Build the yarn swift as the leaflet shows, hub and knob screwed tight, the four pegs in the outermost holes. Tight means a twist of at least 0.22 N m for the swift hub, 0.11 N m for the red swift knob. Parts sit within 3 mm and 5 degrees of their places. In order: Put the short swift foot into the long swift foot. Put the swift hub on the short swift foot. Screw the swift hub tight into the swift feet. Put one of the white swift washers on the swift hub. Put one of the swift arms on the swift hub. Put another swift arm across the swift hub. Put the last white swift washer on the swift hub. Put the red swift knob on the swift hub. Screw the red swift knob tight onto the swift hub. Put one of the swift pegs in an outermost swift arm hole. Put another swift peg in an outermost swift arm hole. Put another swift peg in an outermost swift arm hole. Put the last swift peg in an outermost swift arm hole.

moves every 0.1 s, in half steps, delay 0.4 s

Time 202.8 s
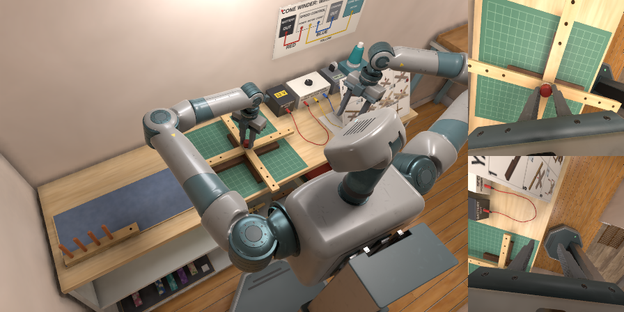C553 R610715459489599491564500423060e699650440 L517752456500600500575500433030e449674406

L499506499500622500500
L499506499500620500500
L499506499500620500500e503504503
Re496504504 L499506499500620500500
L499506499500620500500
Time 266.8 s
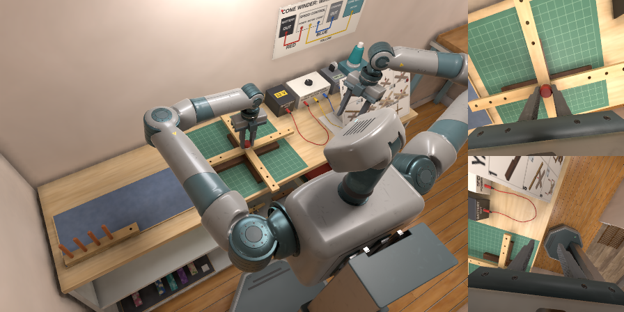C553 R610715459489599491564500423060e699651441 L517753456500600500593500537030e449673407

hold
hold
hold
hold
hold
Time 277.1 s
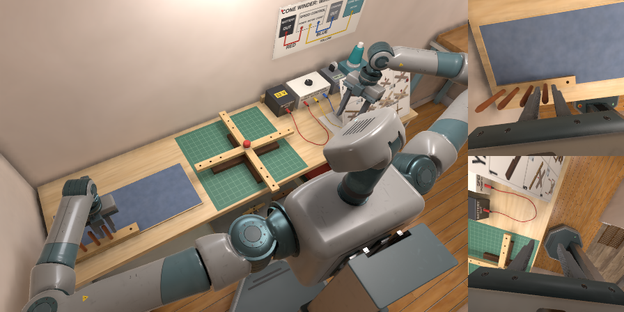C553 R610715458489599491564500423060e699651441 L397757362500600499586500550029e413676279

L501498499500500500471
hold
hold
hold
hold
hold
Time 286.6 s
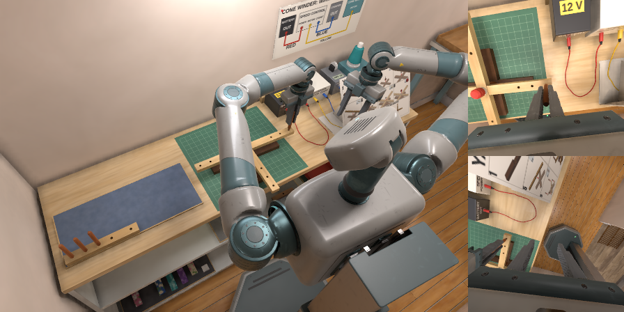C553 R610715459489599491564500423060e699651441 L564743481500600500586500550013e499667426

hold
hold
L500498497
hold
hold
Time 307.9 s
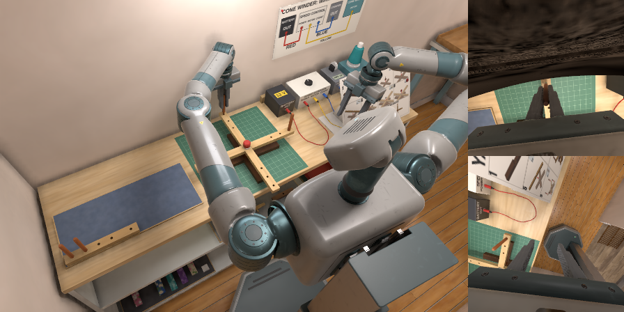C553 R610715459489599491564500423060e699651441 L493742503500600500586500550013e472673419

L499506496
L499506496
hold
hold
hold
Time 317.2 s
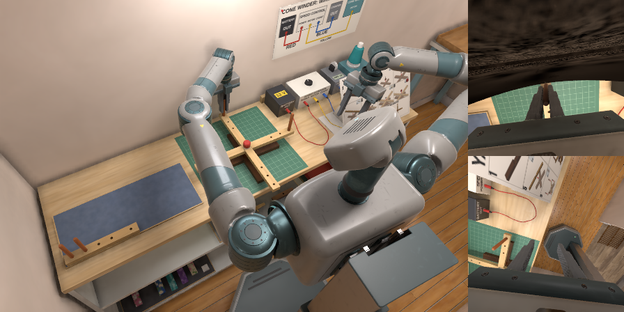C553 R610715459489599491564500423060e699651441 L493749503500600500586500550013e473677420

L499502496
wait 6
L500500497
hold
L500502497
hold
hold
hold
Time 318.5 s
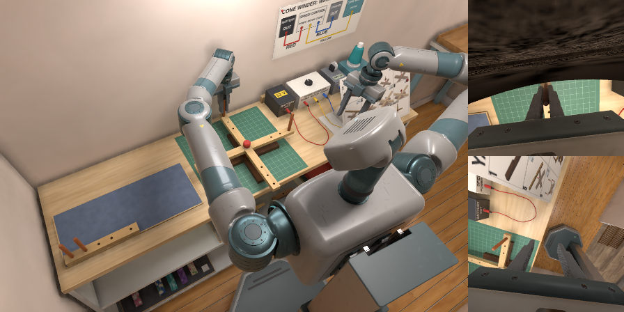C553 R610715459489599491564500423060e699651441 L493749503500600500586500550013e473677419

L499498496
hold
hold
L499500496
hold
L500502497
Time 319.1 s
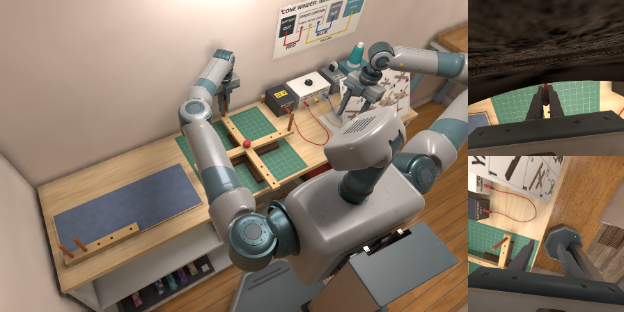C553 R610715459489599491564500423060e699651441 L493750503500600500586500550013e473678420

hold
hold
L499500496
hold
hold
hold
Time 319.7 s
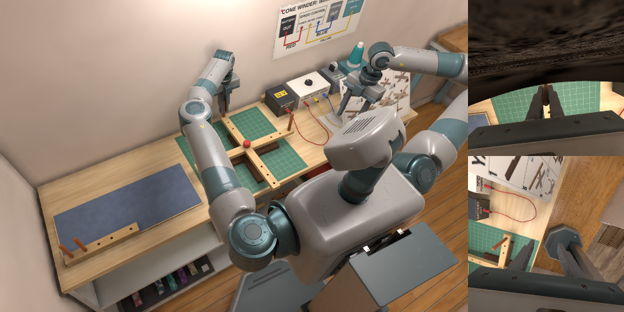C553 R610715459489599491564500423060e699651441 L493750503500600500586500550013e473678420

hold
L499500499
hold
L499502499
hold
hold
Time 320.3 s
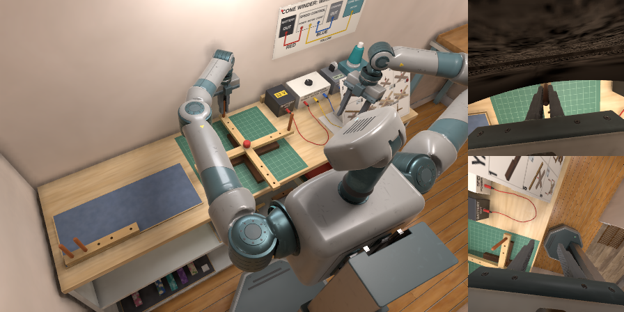C553 R610715459489599491564500423060e699651441 L493750503500600500586500550013e473678420

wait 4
L497498497
L497494497
L497490497
L497488497
L499486499
L500486497
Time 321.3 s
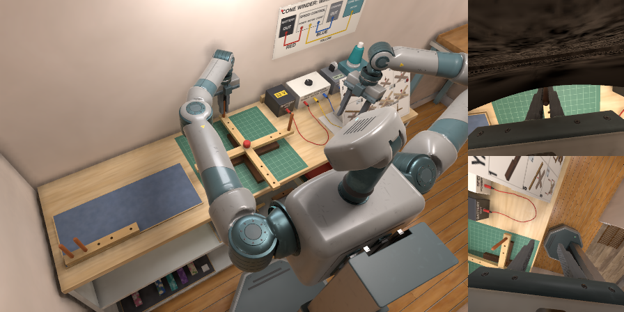C553 R610715459489599491564500423060e699651441 L493751503501600499586500550013e473678420

L500488497
L500488497
L500488497
L500486497
L500486497
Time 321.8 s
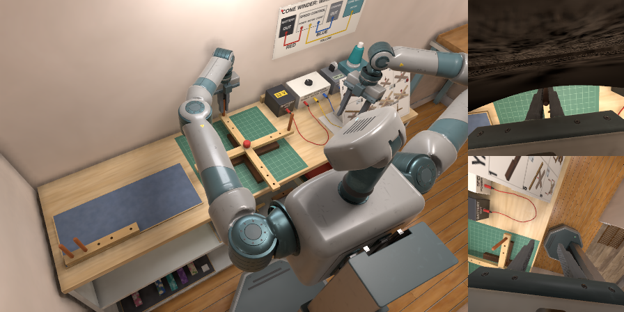C553 R610715459489599491564500423060e699651441 L493749503500600500586500550013e473677420

L500488497e508488503
Le510490504
hold
hold
hold
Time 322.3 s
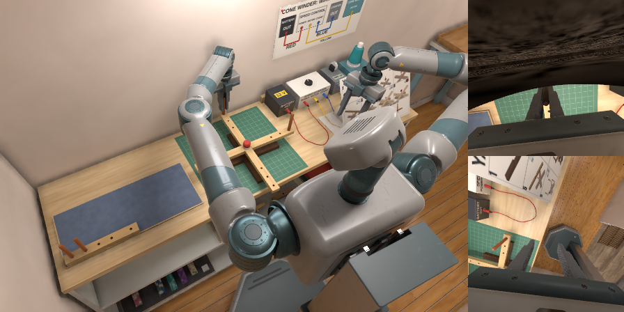C553 R610715459489599491564500423060e699651441 L493747503500600500586500550013e473676420

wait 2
L500496494
hold
L499496493
L499498493
hold
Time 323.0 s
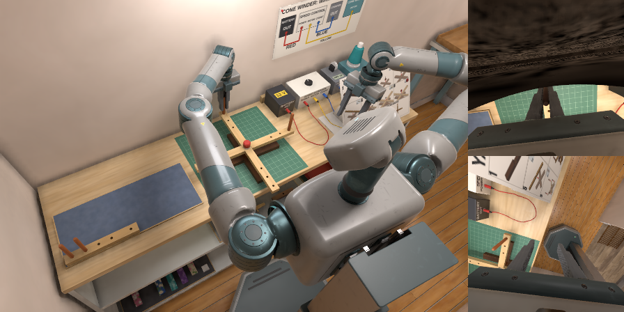C553 R610715459489599491564500423060e699651441 L493746503500600500586500550013e473675420

L500498494
hold
hold
hold
hold
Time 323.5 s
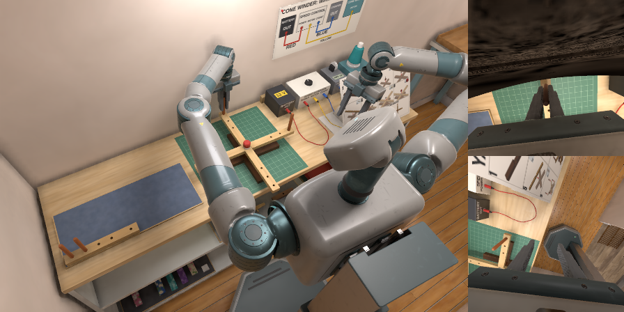C553 R610715459489599491564500423060e699651441 L493746503500600500586500550013e472674419

hold
hold
L499500496
L499502496
L499504496
L499504496
L500504497
L500504497
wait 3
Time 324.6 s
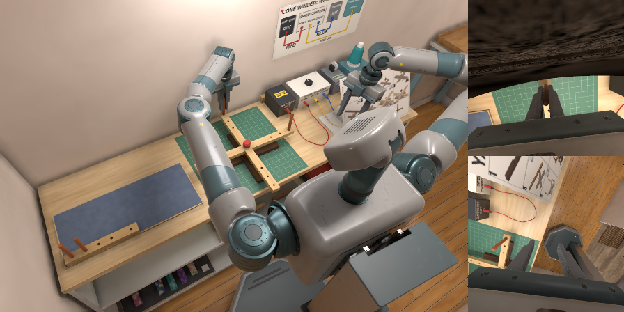C553 R610715459489599491564500423060e699651441 L493747503500600500586500550013e472675419

L499498496
hold
hold
L499498496500500500516
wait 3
L500494497
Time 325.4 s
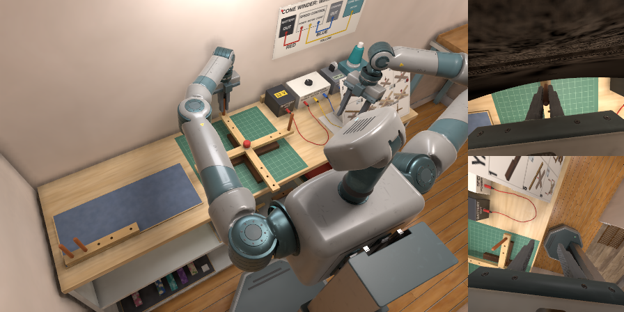C553 R610715459489599491564500423060e699651441 L493747503500600500586500550013e472675419

L500488497
L500476497
L499460496
L499444496
L499428496
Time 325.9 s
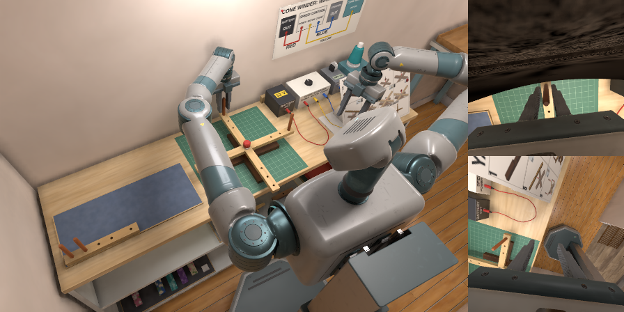C553 R610715459489599491564500423060e699651441 L493747503500600500586500550029e472675420

L499424496
L499428496
L501442496
L501456496
L501474496
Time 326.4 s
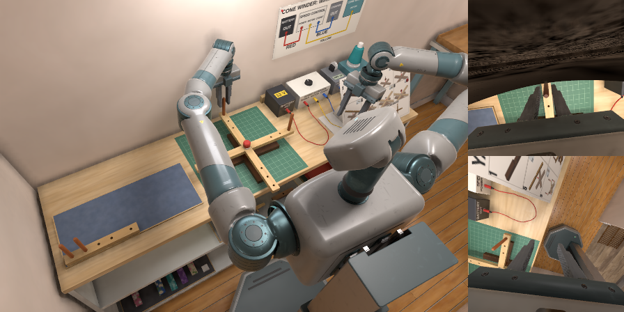C553 R610715459489599491564500423060e699651441 L493738503500600500586500550029e472671419

L499486496
hold
hold
hold
L496498490
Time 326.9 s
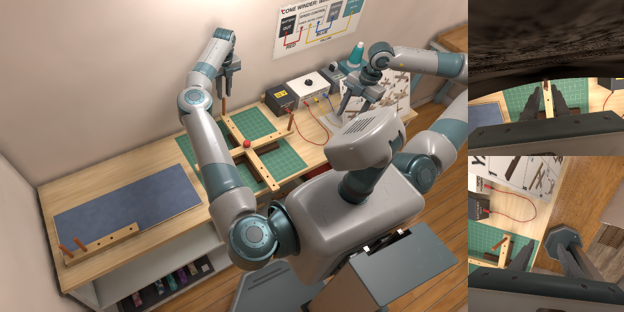C553 R610715459489599491564500423060e699651441 L493728503500600500586500550029e473666419

L490498482
L479498467
L468498453e439496473
L455500435e417494459
L445498419
L435500401
L428502391
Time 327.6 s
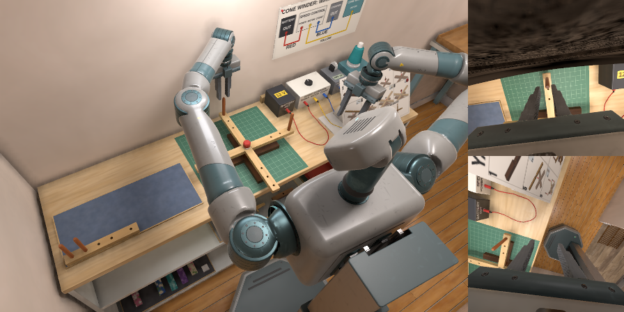C553 R610715459489599491564500423060e699651441 L492728501500600500586500550029e470665418

L421502384
L420502382e393502404
L420502382
L420502382
L418502384
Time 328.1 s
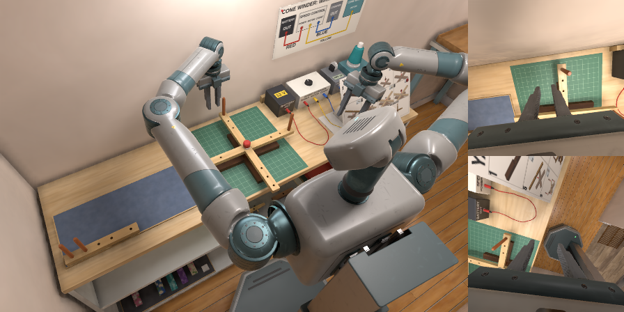C553 R610715459489599491564500423060e699651441 L481728485500600501586500550029e448664405

L417502385
L417502382e428506391
L416502381e432506384
L417500382e441500384
L418500384
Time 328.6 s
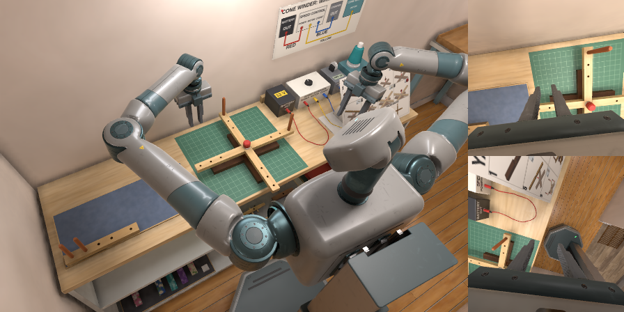C553 R610715459489599491564500423060e699651440 L464729462500600501586500550029e427665384

L420500385
L420500385
L420500385
L418500384
L420500382
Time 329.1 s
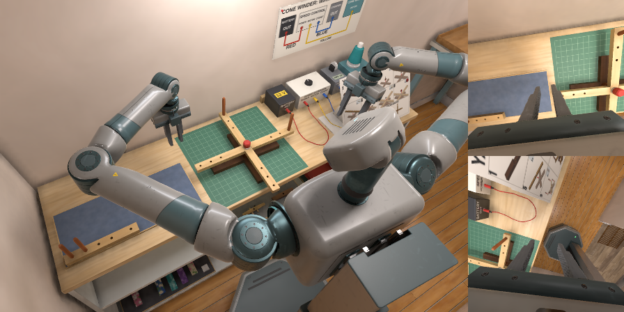C553 R610715458489599491564500423060e699651441 L447729438500600501586500550029e413666360

L418502381
L421502381e492508370
L421502381e499506374
L418504381
L418506381
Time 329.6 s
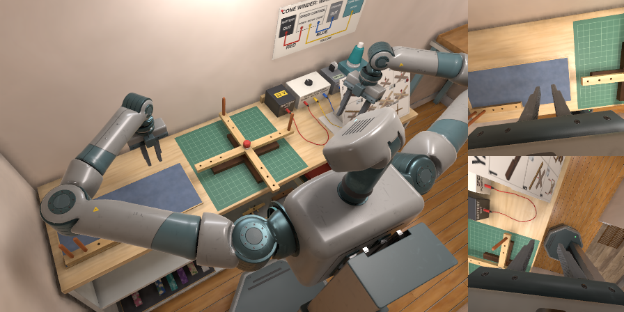C553 R610715459489599491564500423060e699651441 L432730418500600501586499550029e406668333

L420504382
L423502385
L424502384
L423504385
L418510389
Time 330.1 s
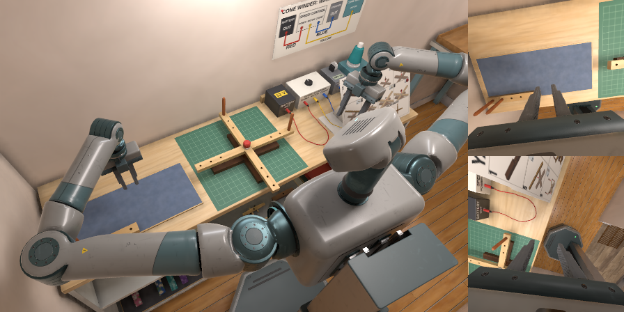C553 R610715458489599491564500423060e699651441 L416731394500600500586499550029e406670306

L413518398
L413524409
L417528422
L428528436
L441524449
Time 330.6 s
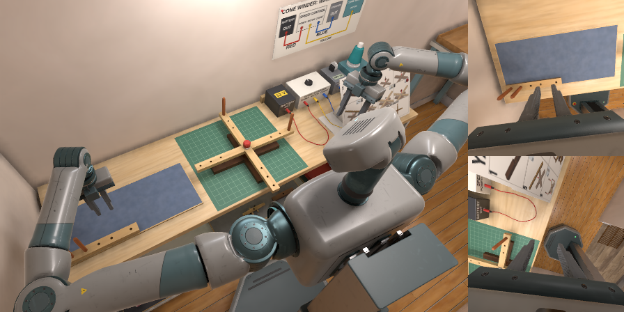C553 R610715458489599491564500423060e699651441 L398732368501600500586499550029e411673284

L456518465
L470510476
L484504487
hold
L500498497
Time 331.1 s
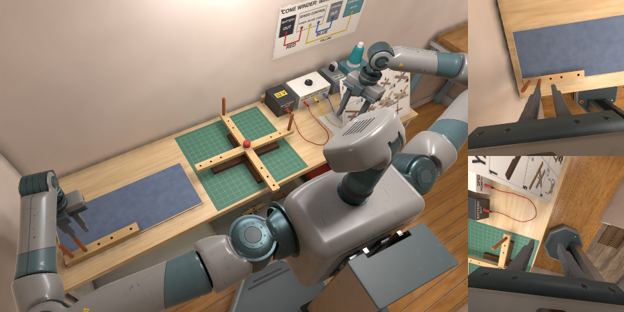C553 R609715458489599491564500423060e699651441 L381738353501600500586499550029e415674275

hold
hold
hold
hold
hold
hold
